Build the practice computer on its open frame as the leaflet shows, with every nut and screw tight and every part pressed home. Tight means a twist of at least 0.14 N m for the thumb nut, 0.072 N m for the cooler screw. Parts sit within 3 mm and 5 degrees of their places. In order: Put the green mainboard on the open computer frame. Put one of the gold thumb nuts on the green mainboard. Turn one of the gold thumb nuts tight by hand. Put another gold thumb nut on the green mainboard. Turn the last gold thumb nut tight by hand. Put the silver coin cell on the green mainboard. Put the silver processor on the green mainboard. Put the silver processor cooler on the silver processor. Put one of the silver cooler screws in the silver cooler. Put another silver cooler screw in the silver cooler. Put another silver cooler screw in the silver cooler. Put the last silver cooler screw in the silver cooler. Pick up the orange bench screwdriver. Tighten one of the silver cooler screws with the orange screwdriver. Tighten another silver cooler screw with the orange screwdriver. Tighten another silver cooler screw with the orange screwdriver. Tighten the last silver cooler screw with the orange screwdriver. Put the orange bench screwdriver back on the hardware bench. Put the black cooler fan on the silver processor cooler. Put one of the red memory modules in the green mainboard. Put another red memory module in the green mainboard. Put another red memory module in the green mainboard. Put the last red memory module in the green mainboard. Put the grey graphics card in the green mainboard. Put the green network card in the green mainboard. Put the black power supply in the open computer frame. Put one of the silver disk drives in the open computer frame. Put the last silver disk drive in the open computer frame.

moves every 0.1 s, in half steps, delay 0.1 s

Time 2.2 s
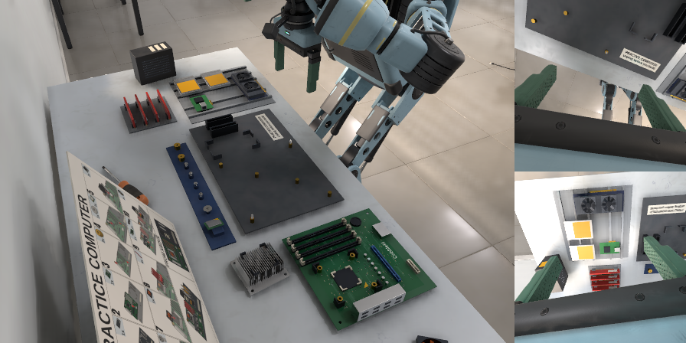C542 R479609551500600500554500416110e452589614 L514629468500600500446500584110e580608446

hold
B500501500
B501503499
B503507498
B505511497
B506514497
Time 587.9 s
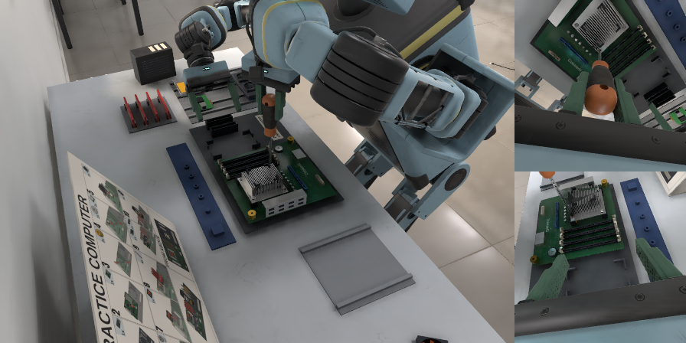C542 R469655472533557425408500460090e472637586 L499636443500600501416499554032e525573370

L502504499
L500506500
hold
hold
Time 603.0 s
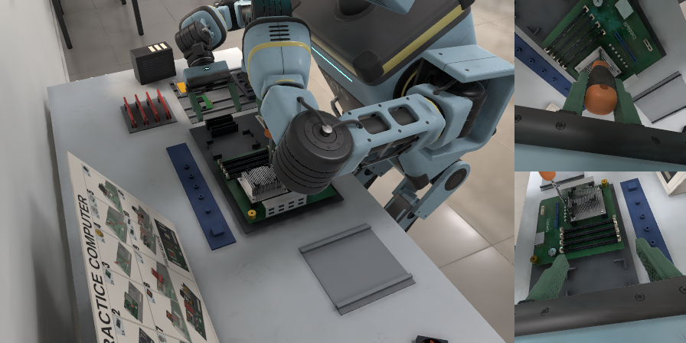C542 R469655472533557425408500460090e472637586 L500636443500600499581499441032e512604370

L500508500500558500500
L500508500500558500500
L500506500500558500500
L500506500500560500500
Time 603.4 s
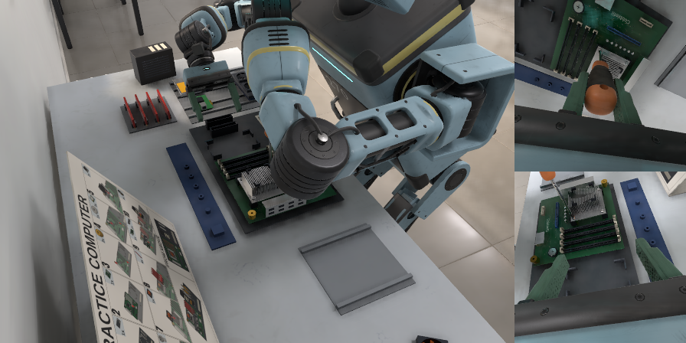C542 R469655472533557425408500460090e472637586 L500636443500600499549500413032e511607371

L500506500500560500500
L500508500500558500500
L500506500500558500500
L500506500500558500500
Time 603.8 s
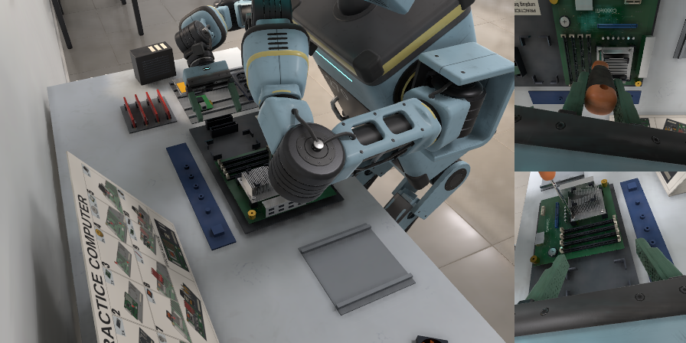C542 R469655472533557425408500460090e472637586 L500636443499600499507499400032e510610372

L500506500500558500500
L500508500500558500500
L500508500500558500500
L500506500500558500500
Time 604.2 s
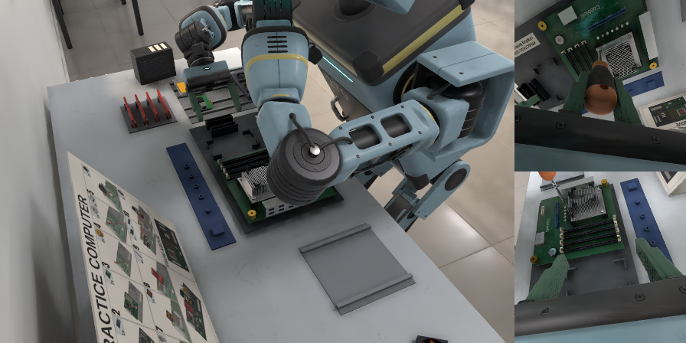C542 R469655472533557425408500460090e472637586 L500636443499600500464499407032e510613373

L499500498502544499500
L499498498502516499500
L502496499500498500500
L500498500500492500500
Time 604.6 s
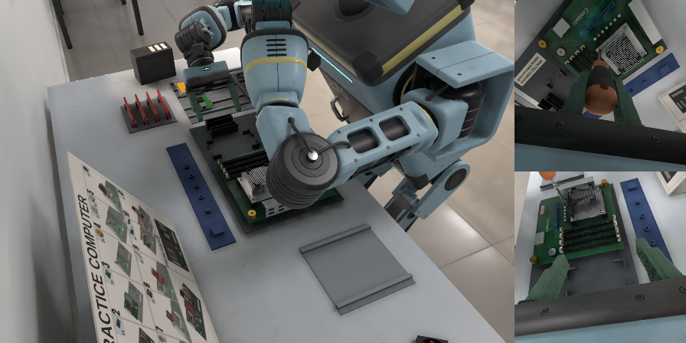C542 R469655472533557425408500460090e472637586 L500636442499600500449500414032e510614373

L498498501499492498500
L498496501
L500494500
L500494500
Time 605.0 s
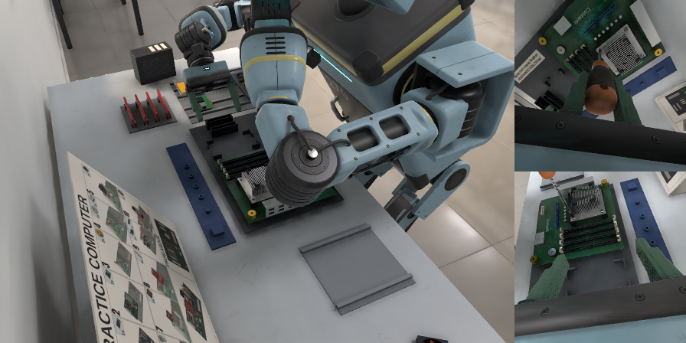C542 R469655472533557425408500460090e472637586 L499635443500600500452500412032e509613374

hold
hold
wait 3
Le502490496
hold
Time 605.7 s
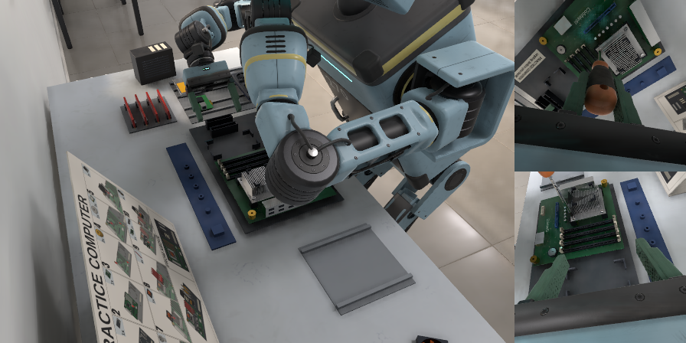C542 R469655472533557425408500460090e472637586 L499635443500600500452500412032e510612373

L500500500500480500500e511466487
L500500500500444500500e523424477
L500500500500418500500e534398475
L502498499501410502500e532414483
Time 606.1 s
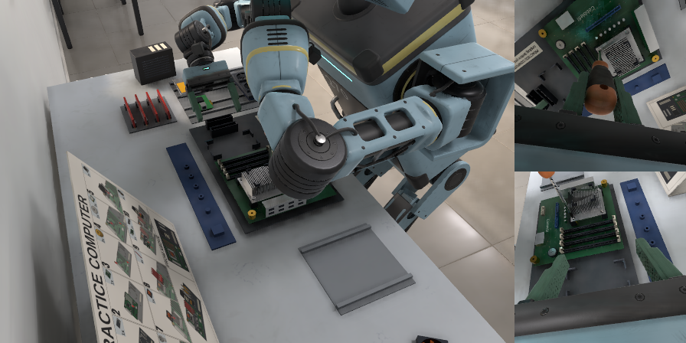C542 R469655472533557425408500460090e472636586 L499635443500600499478499402032e514598369

L502496499501410502500
L500500500500412500500e512468497
L498500501499412498500
L500498500500410500500
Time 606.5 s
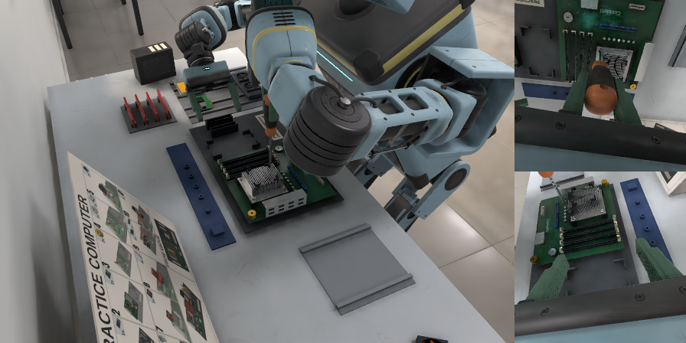C542 R469655472533557425408500460090e472636586 L500635443500600499545499411032e517589368

L500498500500410500500e513472499
L502500499500412500500
L500500500500412500500
L500498500500410500500
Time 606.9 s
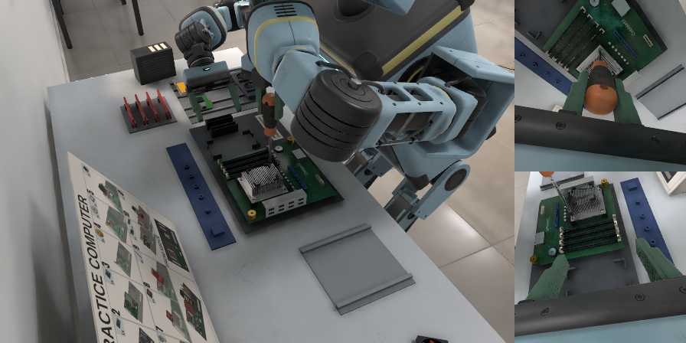C542 R469655472533557425408500460090e472637586 L500635443500600499591500459032e520584368

L500498500500410500500
L501500502500410500500
L499500498502410499500
L499500498502412499500
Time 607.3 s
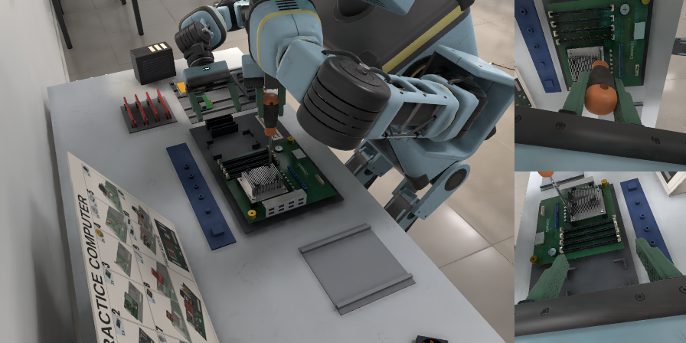C542 R469655472533557425408500460090e472637586 L500635443501600500597500526032e522579369

L500498500500410500500e513468506
L498498501499410498500
L501498502500410500500
L500500500500412500500
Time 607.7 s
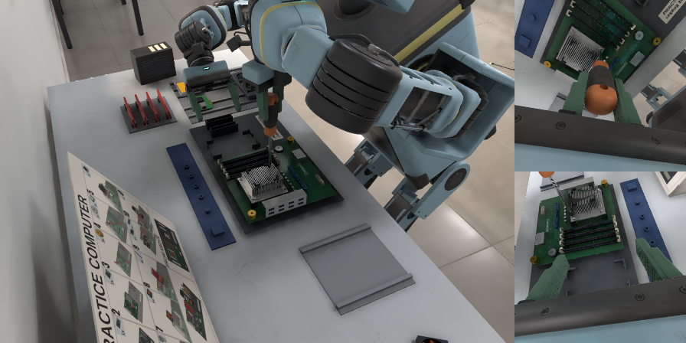C542 R469655472533557425408500460090e472636586 L499635443501600500559499581032e525573370

L500500500500410500500e505492501
L501500502500410500500e500502500
L500500500500412500500e499504498
L500498500500412500500e499502498
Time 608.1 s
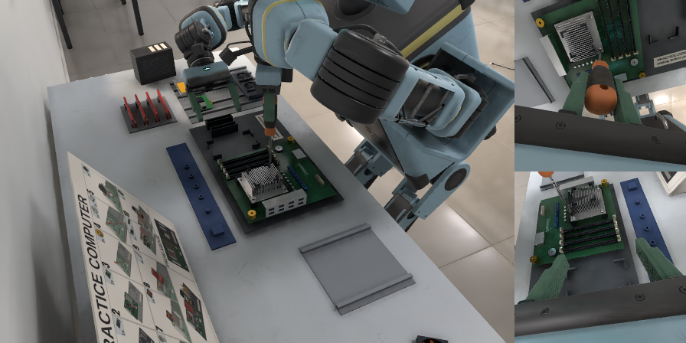C542 R469655472533557425408500460090e472637586 L499635443500600501494499600032e525572370

L500500500500410500500e501502497
L500500500500410500500
L501500502500410500500e503496501
L500498500500410500500e497508495
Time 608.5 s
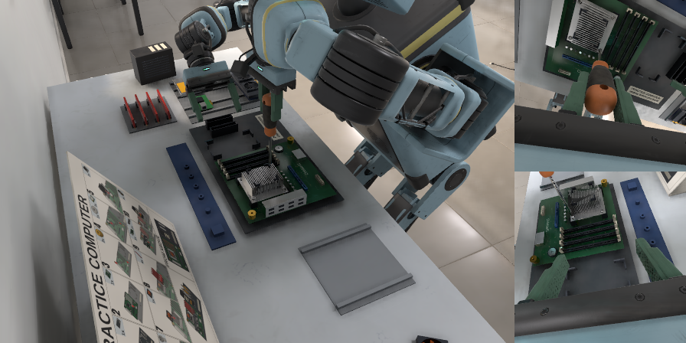C542 R469655472533557425408500460090e472637586 L499635443500600501433499574032e526572370

L502500499500430500500
L500500500500468500500
L500500500500492500500
hold
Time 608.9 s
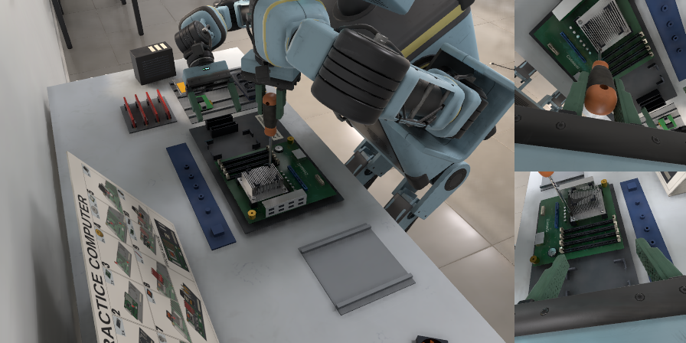C542 R469655472533557425408500460090e472637586 L499635443500600501409499542032e526572370

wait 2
L500500500
L500502500
L500504500
L500506500
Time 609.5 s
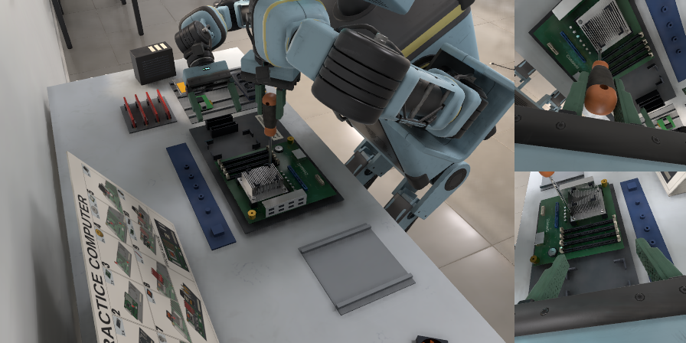C542 R469655472533557425408500460090e472637586 L499635443500600501409499542032e525572370

hold
L501504502
L500506500
L500506500
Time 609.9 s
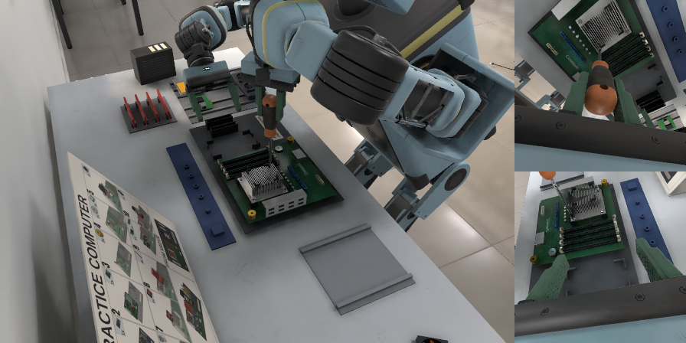C542 R469655472533557425408500460090e472637586 L499636443499600501409499542032e525572370

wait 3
L500502500
L500504500
L500506500
hold
hold
L500508500500512500500
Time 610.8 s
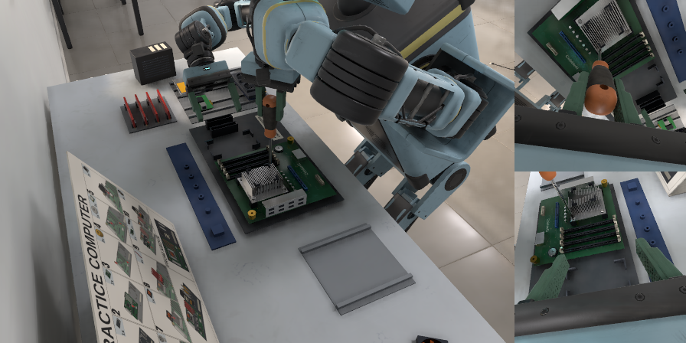C542 R469655472533557425408500460090e472637586 L499636443499600501409499542032e525573370

L500508500500536500500
L499508498502552499500
L499506498502558499500
L500506500500558500500
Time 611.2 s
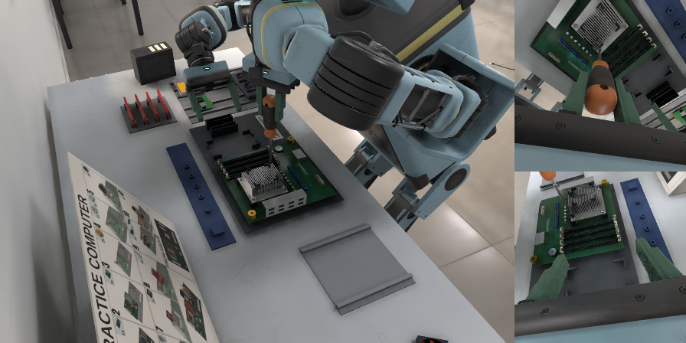C542 R469655472533557425408500460090e472637586 L499636443500600501424499565032e523576369

L500506500500558500500
L500506500500558500500
L500508500500558500500
L500506500500558500500
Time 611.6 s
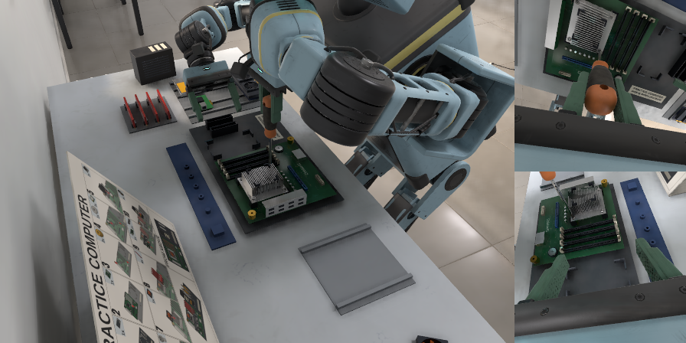C542 R469655472533557425408500460090e472637586 L499636443500600501459499591032e521581368

L500506500500558500500
L500506500500558500500
L500508500500558500500
L500506500500558500500
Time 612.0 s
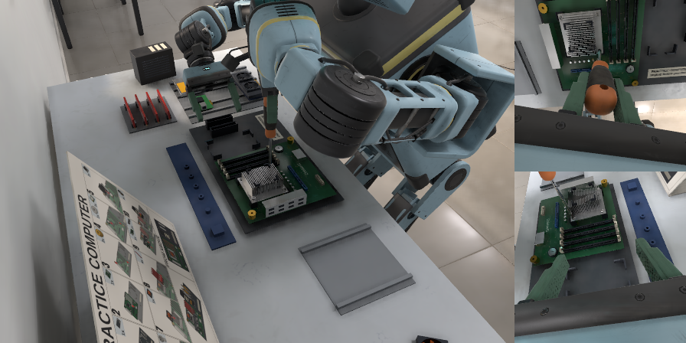C542 R469655472533557425408500460090e472637586 L500636443500600501501499600032e519585368

L500506500500558500500
L498506497502558499500
L500508500500558500500
L500506500500558500500
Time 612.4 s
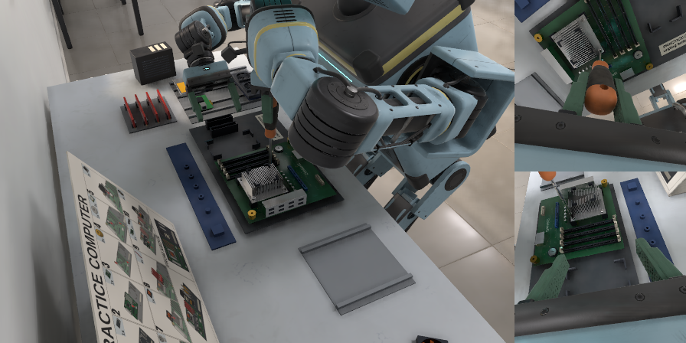C542 R469655472533557425408500460090e472637586 L500636443501600501543499590032e518590368

L500506500500558500500
L500506500500558500500
L500508500500558500500
L500508500500558500500
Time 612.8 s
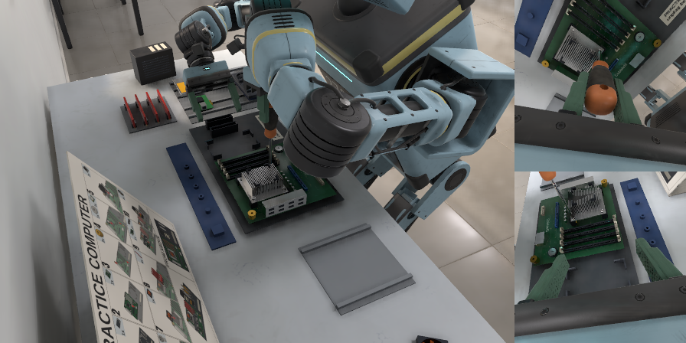C542 R469655472533557425408500460090e472637586 L500636443501600500577499564032e516594368

L500506500500558500500
L500506500500558500500
L500506500500558500500
L500506500500558500500
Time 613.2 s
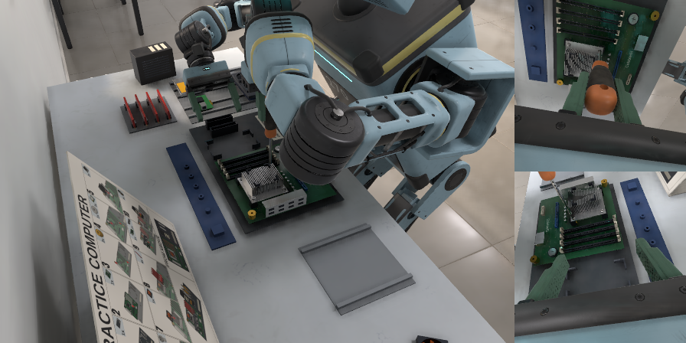C542 R469655472533557425408500460090e472637586 L500636443500600500597500525032e514597369

L500508500500558500500
L500506500500558500500
L500506500500558500500
L500506500500558500500
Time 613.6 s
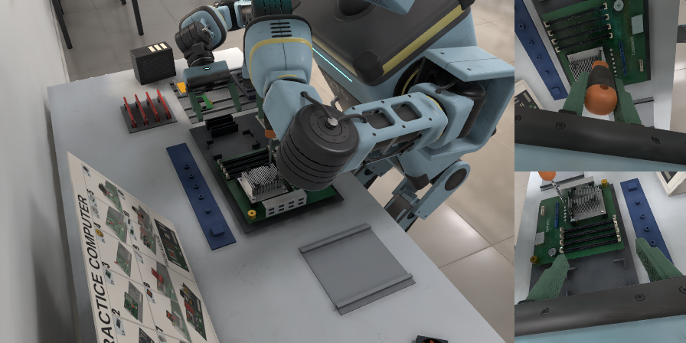C542 R469655472533557425408500460090e472637586 L500636443500600499598500482032e513601369

L500508500500558500500
L500506500500558500500
L500506500500558500500
L496506500501558497500
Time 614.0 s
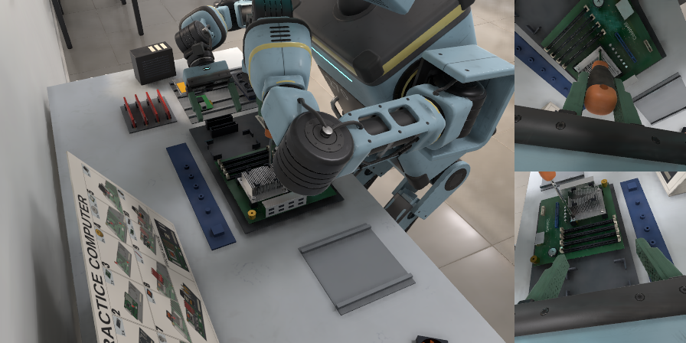C542 R469655472533557425408500460090e472637586 L500636443500600499582500443032e512604370

L496508500501558497500
L500506500500558500500
L502506499501558502500
L500506500500558500500
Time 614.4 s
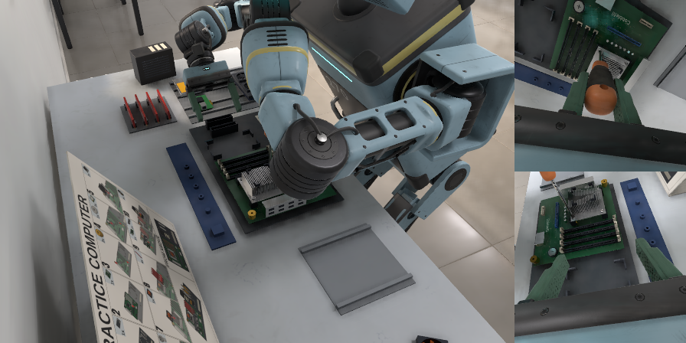C542 R469655472533557425408500460090e472637586 L500636443500600499550499413032e511608371

L500508500500560500500
L500508500500558500500
L500506500500558500500
L500506500500550500500
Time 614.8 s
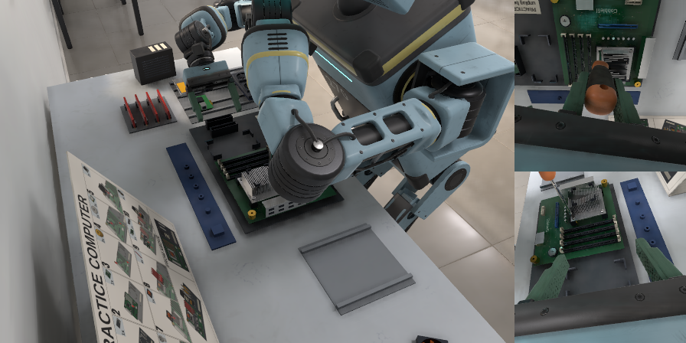C542 R469655472533557425408500460090e472637586 L500636443499600499504499400032e510611372

L500500500500500500500
hold
hold
hold
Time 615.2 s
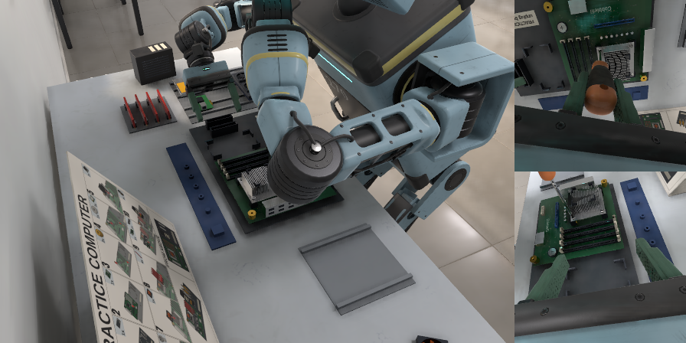C542 R469655472533557425408500460090e472637586 L500636443499600499504499400032e510611372

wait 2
L500494500e502488496
L499488498e506474494
L499480498e508464493
L500472500e510450494
